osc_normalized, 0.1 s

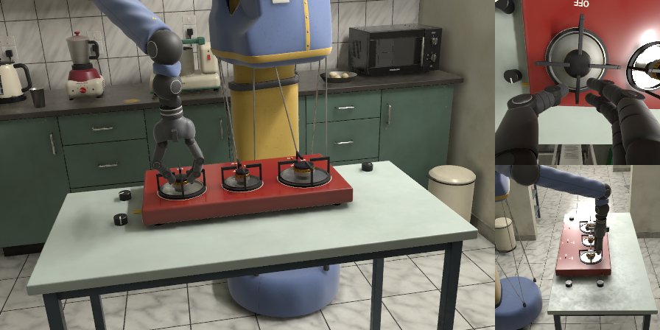R 655 -630 124, -6 6 -100, 23 97 5, 30, tips 0 -27 176, 15 25 178, -15 26 177. Base. Camera 1953 -950 632, -87 35 -34, 39 92 -5

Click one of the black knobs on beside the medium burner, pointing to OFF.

[0.000, -0.001, 0.038, 0.000, 0.000, 0.000, 0.60, 0.000, 0.000, 0.000, 0.000, 0.000, 0.000, 0.000, 0.000, 0.000, 0.000, 0.000, 0.000]
